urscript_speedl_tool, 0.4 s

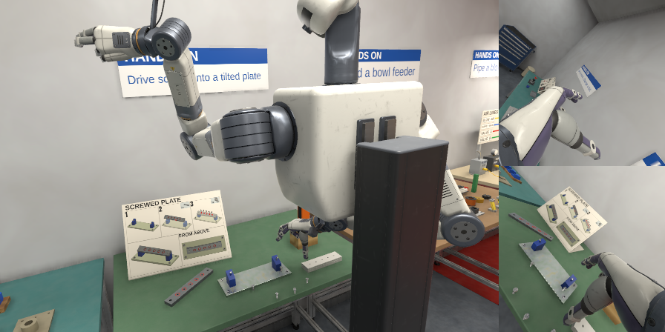R 125 551 921, -22 95 20, -71 -30 63, 96, tips 15 -12 123, 23 105 124, 6 106 125, -10 39 70, -21 38 63. L -363 -138 796, -56 1 83, 82 6 56, 96, tips 15 12 123, 23 -105 124, 6 -106 125, -10 -40 66, -21 -39 60. Base. Camera 701, -1 26 97, 100 5 0

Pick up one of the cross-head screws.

speedl(in_tool([0.074, 0.042, 0.021, 0.16, 0.01, -0.04]), a=5) # right
rq_move(88) # right
set_thumb([0.000, 0.044, 0.002]) # right
set_index([0.000, -0.046, 0.002]) # right
set_middle([0.000, -0.043, 0.000]) # right
set_ring([-0.001, 0.001, -0.005]) # right
set_little([-0.001, 0.001, -0.004]) # right
speedl(in_tool([-0.076, 0.018, 0.029, -0.10, -0.12, 0.08]), a=5) # left
rq_move(86) # left
set_thumb([0.000, -0.044, 0.002]) # left
set_index([0.001, 0.037, 0.002]) # left
set_middle([0.000, 0.043, 0.000]) # left
set_ring([0.000, 0.000, 0.000]) # left
set_little([0.000, 0.000, 0.000]) # left
set_base([0.000, 0.000, 0.000])
